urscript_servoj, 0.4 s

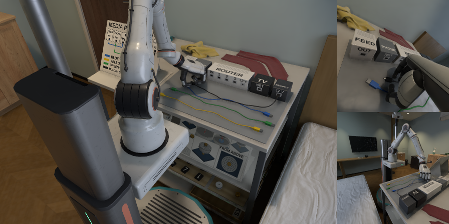R joints -25 34 119 -92 39 124, 603 125 7, 4 -2 -100, 81 -58 4, 10, tips 24 44 155, 25 90 157, 9 62 105, -14 57 94, -30 56 85. Torso joints 545. Base. Camera -373 -469 797, 59 48 -65, 58 -81 -8
servoj([-0.4329, 0.5852, 2.0755, -1.6143, 0.6845, 2.1706])
rq_move(236)
set_thumb([0.024, 0.044, 0.155])
set_index([0.025, 0.090, 0.157])
set_middle([0.009, 0.062, 0.105])
set_ring([-0.014, 0.057, 0.094])
set_little([-0.030, 0.056, 0.085])
set_torso([0.545])
set_base([0.000, 0.000, 0.0000])

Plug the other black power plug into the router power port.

servoj([-0.4088, 0.5760, 2.0982, -1.7687, 0.5862, 2.2092])
rq_move(237)
set_thumb([0.024, 0.045, 0.155])
set_index([0.025, 0.089, 0.157])
set_base([0.000, 0.000, 0.0001])
